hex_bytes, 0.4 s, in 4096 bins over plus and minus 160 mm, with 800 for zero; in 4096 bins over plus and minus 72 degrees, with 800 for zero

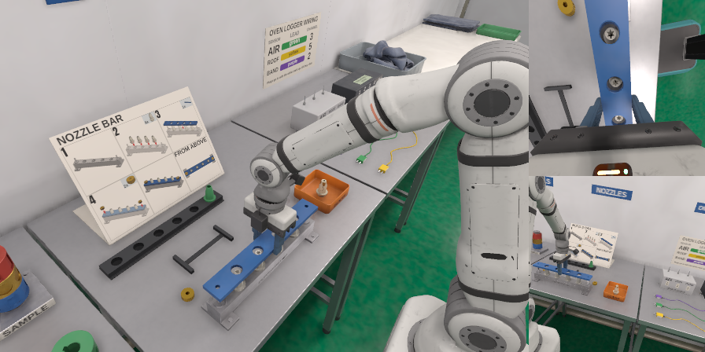R 34 619 546, 0 100 1, 77 0 -64, 49. Base. Camera 716, 3 61 79, 100 -4 0

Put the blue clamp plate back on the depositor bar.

805804814800800800A6E800800800
